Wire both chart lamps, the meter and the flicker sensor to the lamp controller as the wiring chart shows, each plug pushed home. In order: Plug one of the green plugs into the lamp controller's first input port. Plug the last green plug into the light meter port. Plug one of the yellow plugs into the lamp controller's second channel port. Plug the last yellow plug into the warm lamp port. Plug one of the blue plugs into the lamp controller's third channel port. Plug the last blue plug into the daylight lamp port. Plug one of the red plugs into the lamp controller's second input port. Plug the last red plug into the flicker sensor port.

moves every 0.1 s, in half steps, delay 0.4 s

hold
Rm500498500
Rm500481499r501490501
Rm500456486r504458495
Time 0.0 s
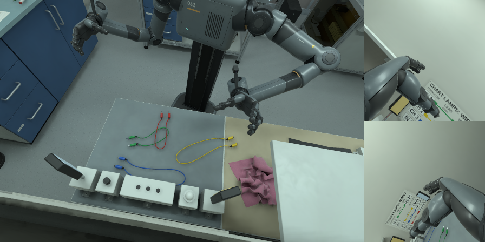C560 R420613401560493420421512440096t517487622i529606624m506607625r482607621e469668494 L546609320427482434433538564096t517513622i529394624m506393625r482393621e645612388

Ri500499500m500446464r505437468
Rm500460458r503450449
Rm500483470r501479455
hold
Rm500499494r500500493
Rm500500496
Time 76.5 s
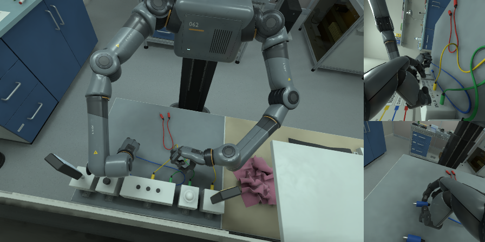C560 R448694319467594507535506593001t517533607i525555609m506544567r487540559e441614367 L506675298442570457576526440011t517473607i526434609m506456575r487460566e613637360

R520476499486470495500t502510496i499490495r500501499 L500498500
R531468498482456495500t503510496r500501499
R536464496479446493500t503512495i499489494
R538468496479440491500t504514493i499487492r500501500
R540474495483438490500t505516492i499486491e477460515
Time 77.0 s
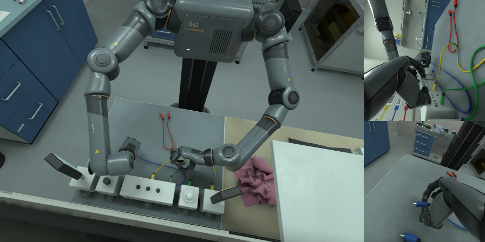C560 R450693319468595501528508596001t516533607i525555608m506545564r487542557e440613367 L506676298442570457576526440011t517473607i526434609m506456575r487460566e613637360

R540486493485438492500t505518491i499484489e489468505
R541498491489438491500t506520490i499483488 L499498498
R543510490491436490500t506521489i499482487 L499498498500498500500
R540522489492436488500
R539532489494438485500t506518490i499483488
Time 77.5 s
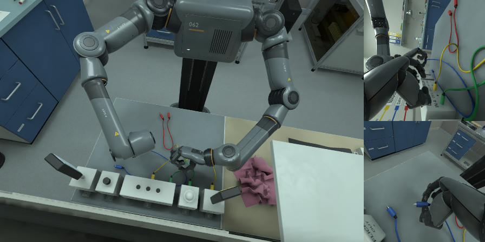C560 R460685317484594471478526594000t516533607i525555609m506545564r486543556e432602371 L506675298442570457576526440011t517473607i526434609m506456575r487460566e613638360

R535538490495442483500t506519490i499482488
R527534493496454485500t506520489i498482487
R517524493497468488500 L500498500
R510512497498484494500
Rt506516492i499485490m500500499
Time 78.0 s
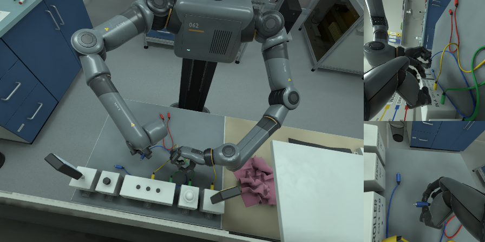C560 R473690314515592463433537564000t515534607i525555609m506545564r486543556e431600372 L506675298443570457576526441011t517473607i526434609m506456575r487460566e613638360

Rt506511494i499489493m500500498r500501499
Rt505509496i499491495m500500499r500500499
R498500494t505509496
R496500476500504500500m500500501 L500500500
R493500458500508500500
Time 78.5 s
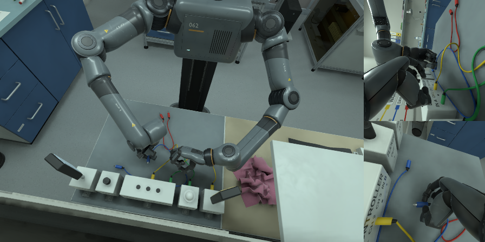C560 R477694313529589466424543549000t515534607i525555609m506545563r486543556e430603373 L505675298443570457576526440011t517473607i526434609m506456575r487460566e613638360

R492498448500508500500
R494498448498508501500r500500501
R494498456t504513494i499489493
R496500470t504512495i499490494
R498500484t504510495i499491494
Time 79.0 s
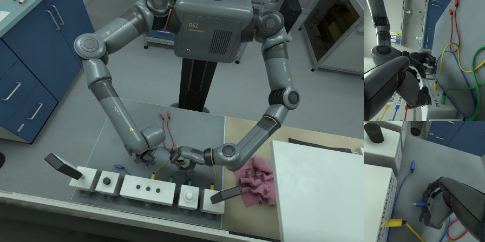C560 R475695306527590465426543552001t516533607i525555609m506545563r486543555e432604372 L505675298443570457576526440011t517473607i526434609m506456575r487460566e613638360

hold
L500500500
Ri499491495
hold
hold
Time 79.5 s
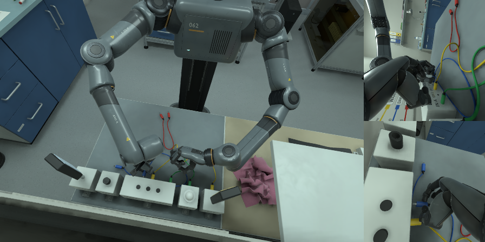C560 R474694297526589464428543554001t516533607i525555609m506545563r486543556e437606368 L506675298443570457576526440011t517473607i526434609m506456575r487460566e613638360

R500500500500496500500
R499500496498490501500
R500500494498490501500
R500500492
R500500492
R498500492
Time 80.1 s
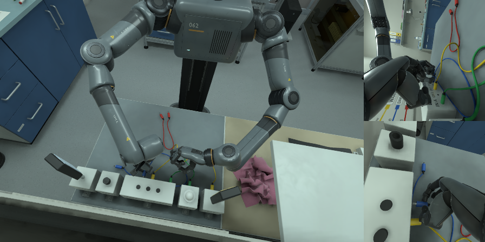C560 R474694298527589464427543553001t517533607i525555609m506545563r486543556e437606368 L506675298443570457576526440011t517473607i526434609m506456575r487460566e613638360

R499498490
R501498487
R500500484t505513494i499489493
R499500482t505514493i499487492
R501500481t506516492i499485490
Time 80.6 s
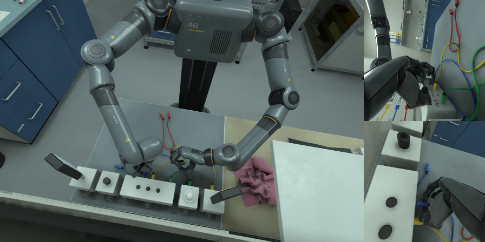C560 R474695296528589464425543549001t517533607i525555609m506545563r486543556e438606367 L506675298443570457576526440011t517473607i526434609m506456575r487460566e613638360

R501498481t506518491i499483489
R502498485499500498500t507519489i499482487
R501496487t507520489i499481487
R499496488
R496498487
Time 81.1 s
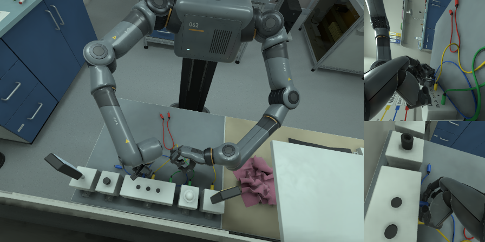C560 R474695294528589464425543550000t516534607i525555609m506545563r486543556e439606366 L505675298443570457576526440011t517473607i526434609m506456575r487460566e613638360

hold
R501498487
R502498491
R501500496
R500500500
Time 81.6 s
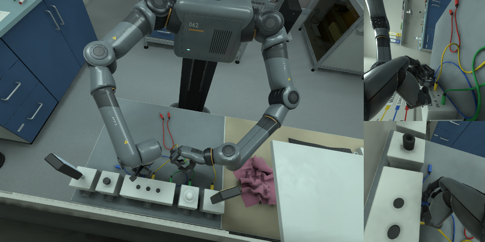C560 R473695293528589464425544550000t516535607i525555609m506545563r486543556e439607366 L505675298443570457576526440011t517473607i526434609m506456575r487460566e613638360

hold
hold
L498500501
R499500498t503510496i499490495
Rt500499500i500499500
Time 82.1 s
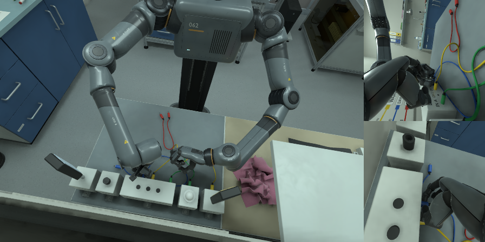C560 R473695293528589464425544549000t516534607i525555609m506545563r486543556e439606367 L506675298443570457576526440011t517473607i526434609m506456575r487460566e613638360

Ri500501500
Rt500499500i500501500
Rt501498499i500502499
Rt501497500i500503500
Rt501492501i501509499m500499505r500498504
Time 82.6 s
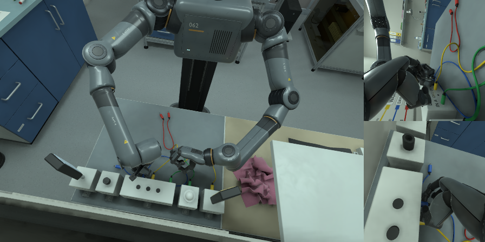C560 R473695294528589464425544549001t515533607i525556610m506545563r486543556e439606367 L505675298443570457576526441011t517473607i526434609m506456575r487460566e613638360

Rt501494501i501508500m500500506r500499505
Rt501498500i501505500m500500506r500499505
Ri500501500m500500506r500499505
Rm500499505r500499505
Rm500499504r500499504
R499486511 L502500499
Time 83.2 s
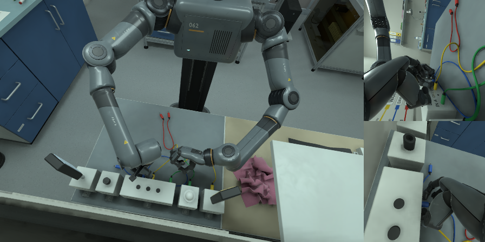C560 R473695293528589464425544549012t516526608i526565609m506544567r487542560e439606367 L505675298443570457576526441011t517473607i526434609m506456575r487460566e613638360

R496468530
R498456561501500502500
R506456590501502504500
R479466582502504516500
R429484551505508534500
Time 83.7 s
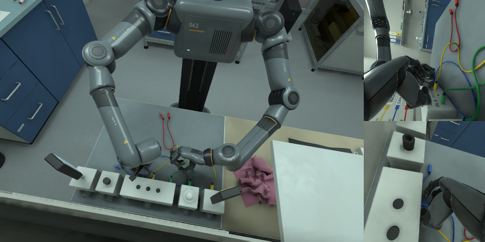C560 R473694294528589464425544549012t517527607i526566609m506544574r487540566e438606367 L505675298443570457576526440011t517473607i526434609m506456575r487460566e613638360

R396504520507510542500
R390516505508512543500
R401520500507510540500
R423518500504508530500
R453512503503506520500
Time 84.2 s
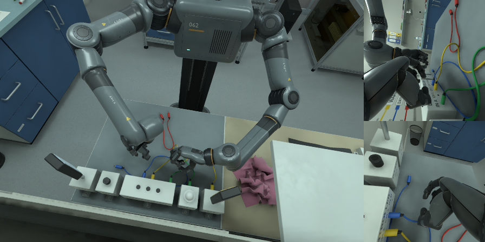C560 R466685312516592464422534552012t517527607i526566609m506544575r487540566e428597375 L506675298443570457576526440011t517473607i526434609m506456575r487460566e613638360

R480506501
hold
hold
R499500498500498500500t500499500i500501500
R497510482502492499500t500494500i500506500
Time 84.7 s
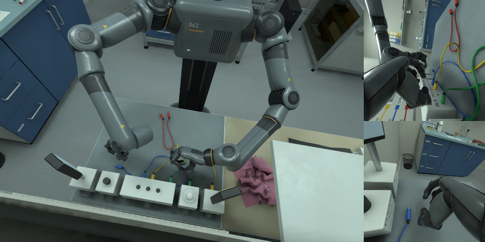C560 R442689313485594469420507560012t517527607i526566609m506544575r487540566e429598374 L505675298443570457576526440011t517473607i526434609m506456575r487460566e613638360

R496522462504486499500t500490500i501511500
R496530454506484498500t500490500
R496530454504484499500
R497530468502488499500i500502500
R497530482502494499500
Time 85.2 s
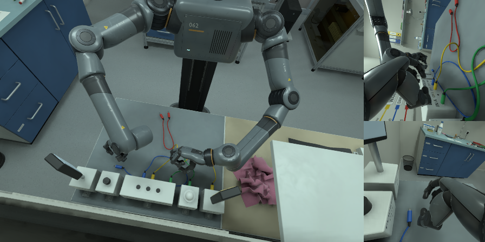C560 R442690311485594469419506558014t517525607i526568609m506544575r487540566e430599373 L506675298443570457576526440011t517473607i526434609m506456575r487460566e613638360

R498526494
R501520502
R502512514498502501500
R505504528498506501500
R507500540500508500500
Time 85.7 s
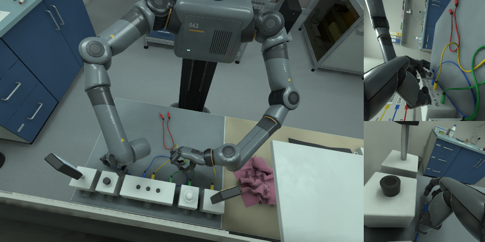C560 R441698301489595472413504548028t517516608i527577609m506544575r487540566e436605368 L506675298443570457576526441011t517473607i526434609m506456575r487460566e613638360

R508500545500510500500
R508500545500510500500e486490510
R506500546502510499500e489488507
R508500545502510499500e488492509
R508500545500510500500
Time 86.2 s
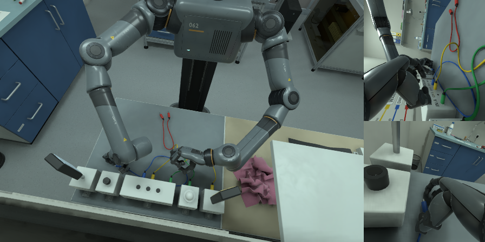C560 R442701306488595472414505551029t517515608i527577609m506544575r487540566e435605370 L506675298443570457576526440011t517473607i526434609m506456575r487460566e613638360

R510500543500510500500
R507498540500512500500
R507482525502520499500
R508468508502532499500
R512468497500548500500
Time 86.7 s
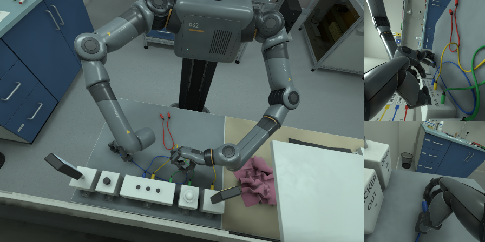C560 R444701319486595473419505559029t517515608i527577609m506544575r487540566e431603373 L506675298443570457576526440011t517473607i526434609m506456575r487460566e613638360

R517478493500558500500
R519486493501562502500
R519488493500566500500
R519490493500566500500
R517490493500564500500
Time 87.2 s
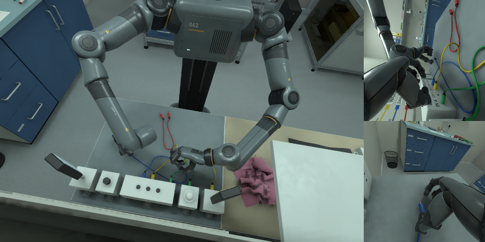C560 R446696324479595477437505578029t517515608i527577609m506544575r487540566e430603373 L505675298443570457576526440011t517473607i526434609m506456575r487460566e613638360

R518490491500562500500
R516490491500560500500
R511492495500548500500
R507494496498536501500
R505496496498518501500
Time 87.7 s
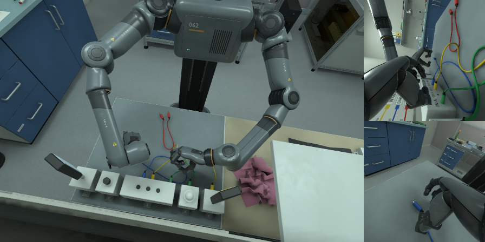C560 R451693323469595494493505600029t517515608i527577609m506544575r487540566e437609369 L506675298443570457576526441011t517473607i526434609m506456575r487460566e613637360

hold
R500500500500500500500
hold
R498502501t500503500i500497500
R488514503500506500500t500508500i499492500
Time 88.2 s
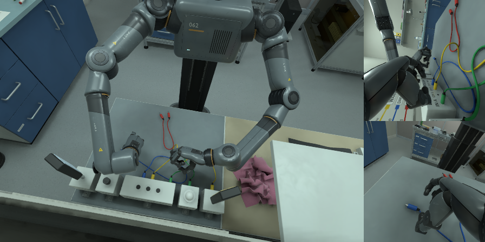C560 R453691322468595505532505595029t517515608i527577609m506544575r487540566e439612368 L505675298443570457576526440011t517473607i526434609m506456575r487460566e613637360

R479530506501512502500t500509500i499494500
R476536504501514502500t501505499i500496499m500500499r500500499
R482534503501510502500t500497500i500498500m500500501r500500501
R490528503498506501500t500499500i500495500m500500501
R496522501t500501501r500500501
R498520501t500504500
